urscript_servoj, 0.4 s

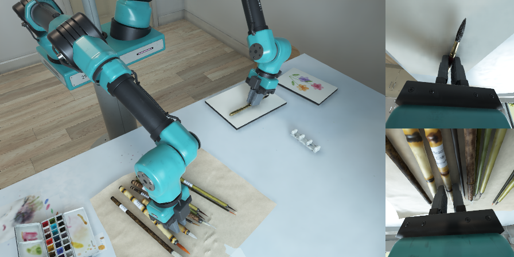R joints 2 73 45 -22 52 -3, 866 -290 768, 17 4 -98, -20 98 0, 15. L joints 1 56 84 -2 42 -96, 694 215 779, -4 -32 -95, 99 -12 0, 10. Camera 1169 -496 1445, -54 47 -70, 67 75 -1
servoj([0.0436, 1.2786, 0.7905, -0.3841, 0.9113, -0.0590]) # right
rq_move(213) # right
servoj([0.0137, 0.9746, 1.4656, -0.0301, 0.7385, -1.6722]) # left
rq_move(227) # left

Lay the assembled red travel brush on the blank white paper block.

servoj([0.0435, 1.2796, 0.7897, -0.3842, 0.9111, -0.0588]) # right
rq_move(254) # right
rq_move(183) # left
